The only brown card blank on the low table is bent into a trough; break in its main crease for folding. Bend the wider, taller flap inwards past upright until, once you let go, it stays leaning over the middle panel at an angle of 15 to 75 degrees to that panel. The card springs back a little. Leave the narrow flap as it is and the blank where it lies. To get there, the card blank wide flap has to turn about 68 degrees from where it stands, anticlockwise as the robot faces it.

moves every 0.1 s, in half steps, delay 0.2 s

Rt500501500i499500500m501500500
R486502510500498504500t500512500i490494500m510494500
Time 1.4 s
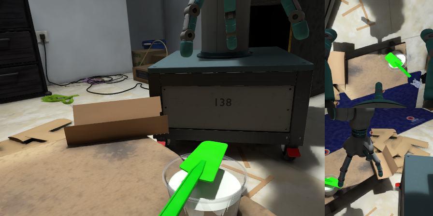C519 R534508369509599488483489402185t500394679i591553679m409553679e541334394

R464506526500494512500
R456508530502492514500t500511499i491495499m509495499
R462506524500494512500t500507499m503499499
R470506520500496510500t500505500i496498500m504498500
R472506520500496510500t500498501i495497501m505497501
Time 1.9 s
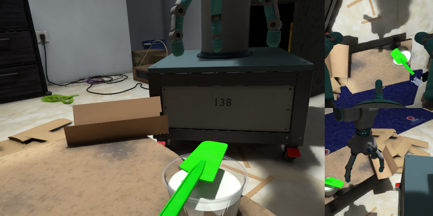C519 R527509373503599488488489401167t500407679i581547679m419547679e540335394

R472506518500496512500t500507502i482489502m519489502
R474504518500496510500t500502500i499499500m501499500
R480504516500498508500t500509501i490494501m510494501e492502480
R482504514500498508500t500498499i508505499m492505499e486502482
R484504516500498506500m494503499e484504492
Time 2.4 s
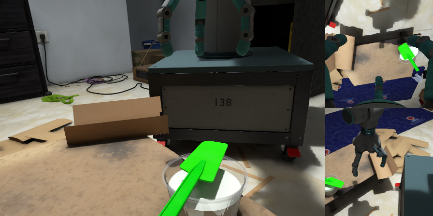C519 R518511378495599488493488401145t500414680i570540680m430540680e538336393

R484504512500498506500e484504498
R484502512500498506500i503502499e484504500
R484504514502498506500e484504502
R484504510500498506500e484504502
R484504510502496506500
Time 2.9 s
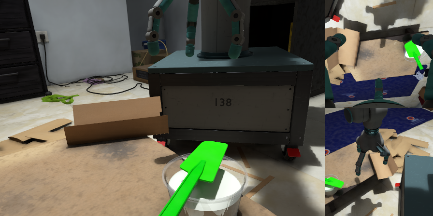C519 R514512382489599488496488401156t500412679i576544679m424544679e534337391

R484502510
R470506520500496508500
R444514538500492518500
R428520550502488524500
R422522552502488526500
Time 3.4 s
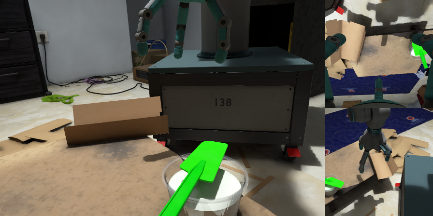C519 R508513385484598489500488401156t500412679i576544679m424544679e530338392

R420522550500488528500
R420526550500488528500
R422530548502488528500
R424532546502488528500
R432536538502490526500
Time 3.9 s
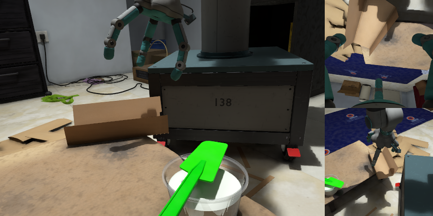C519 R486519398464592487514491401156t500412679i576544679m424544679e521349397

R446542526500492522500
R464534514500494516500
R484516506
hold
hold
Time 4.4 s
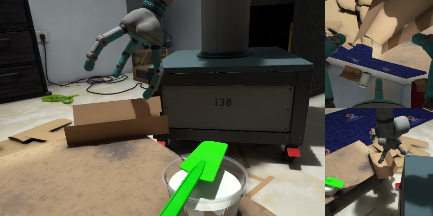C519 R469529407447583484524496403156t500412679i576544679m424544679e514365405

hold
R490522498
R480546494498498502500
R478560494
R476562494e504564546
R476556494e506558548
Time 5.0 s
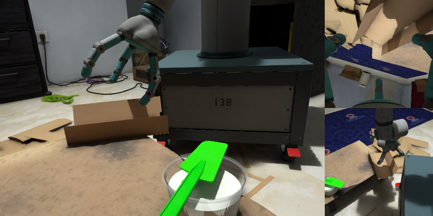C519 R466534406446582483525496403156t500412679i576544679m424544679e513371408

R480550494500500500500e506554544
R486540496e508544536
R488530496e506534530
R490522496e504526524
R492516494500498500500e506520520
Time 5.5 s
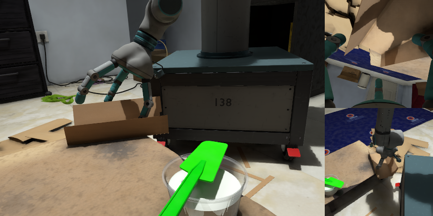C519 R461548405445582483525496403156t500412679i576544679m424544679e515386420

R492510490504488502500e506516516
R492504484506480508500i504500501e510514516
R494502482508474510500i506501501e514514514
R494502480510470512500e514514514
R494502478510468510500i508502500e512514512
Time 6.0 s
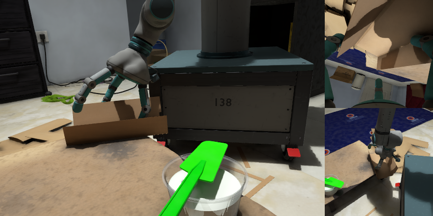C519 R459552402448583480533498406154t500412679i572543679m424544679e515389424

R496504478510468508500e508512510
R496508480508468506500i508501499e504512508
R496510478508468502500i509501499
R496514478508470496500i509501499
R496516480510472492500i510501499
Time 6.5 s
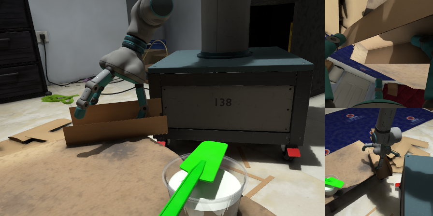C519 R458551395455584471560505420154t500412679i573544679m424544679e515389426

R498520482510474490500i509502499
R498520486508478490500i509502499
R500518494506484494500
R504514500504490500500
R504512506500494500500
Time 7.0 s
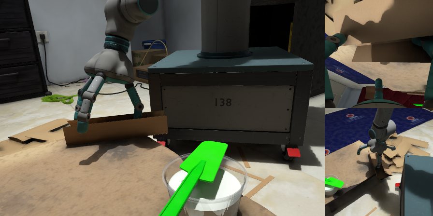C519 R457554389474592471579503438156t500412679i576544679m424544679e513391429

R500512508500496500500e506512514
R502514506500494500500e496506508
R504512508e494502506
Ri506502500e498498506
Ri506501500e504500506
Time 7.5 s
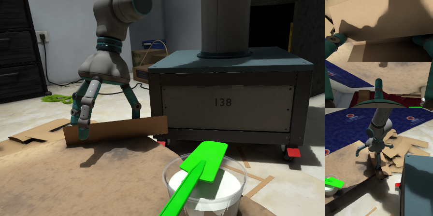C519 R456555387479594473582502443157t500412679i578544678m424544679e515394432

Re508500506
Re508502506
R508510508
Ri506499500
hold
R508504514494508510500i506499499
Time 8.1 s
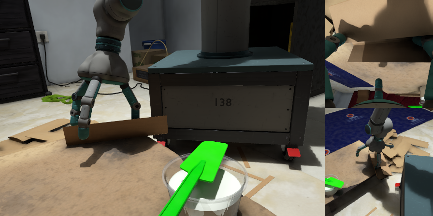C519 R456555387480594472583501444157t500412679i576545679m424544679e514394432

R510498522488518520500
R512496526488522524500e506482476
R510496528488524524500e508490476
R512486524490516518500
R514474518496506510500
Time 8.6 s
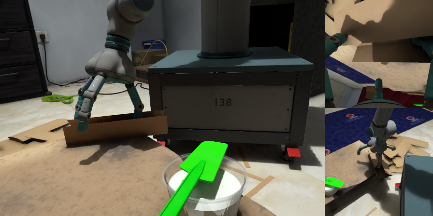C519 R457553390471591470577504437156t500412679i576544679m424544679e514390429

R514452512i501501500
R514432510i496500500e482422460
R518422514498502510500
R522416514494506520500i496500501
R526418516494506528500
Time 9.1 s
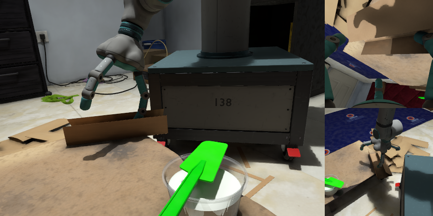C519 R460542395460586469571508430159t500412679i580544679m424544679e512377422

R526420514492508532500
R524424512492508532500i499500500
R522432510492508530500
R514456506496506520500
R506482504498502510500
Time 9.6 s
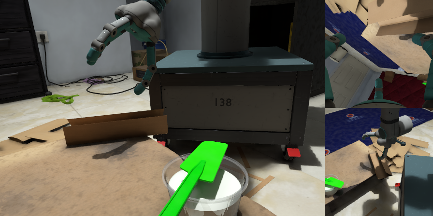C519 R466519398439572467563519425157t500412679i576544679m424544679e521363413

R500496500
hold
R500498498500500500500
R500498500
hold
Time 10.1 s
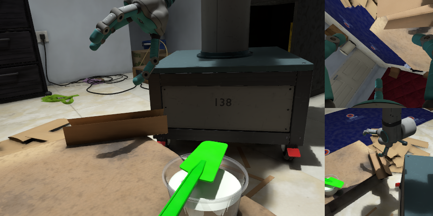C519 R467513399432565467559523423156t500412679i576544679m424544679e525362411

hold
R500500500
hold
hold
hold
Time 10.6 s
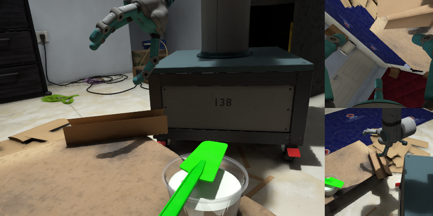C519 R467513399432565467559523423156t500412679i576544679m424544679e525362411

hold
hold
hold
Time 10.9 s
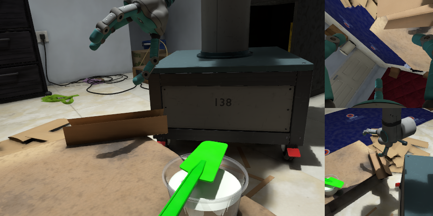C519 R467513399432565467559523423156t500412679i576544679m424544679e525362411

hold
hold
hold
hold
hold
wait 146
done
